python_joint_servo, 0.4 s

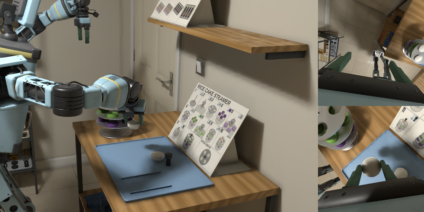R joints 111 76 -100 108 -78 58 -25, 480 -348 147, 30 40 -87, 80 -60 0, 53. L joints 135 45 -88 81 -72 115 -139, 481 309 403, 0 0 -100, 0 -100 0, 110. Torso joints 484. Base. Camera -163 -1718 725, 46 83 -32, 88 -48 2
right.servo_j([1.936, 1.320, -1.740, 1.880, -1.358, 1.012, -0.438])
right.gripper.move(0.053)
left.servo_j([2.351, 0.786, -1.537, 1.416, -1.251, 2.008, -2.433])
left.gripper.move(0.110)
torso.move(0.484)
base.move(0.000, 0.000, 0.000)

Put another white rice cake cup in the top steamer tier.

right.servo_j([1.985, 1.119, -1.674, 1.885, -1.408, 1.065, -0.189])
right.gripper.move(0.050)
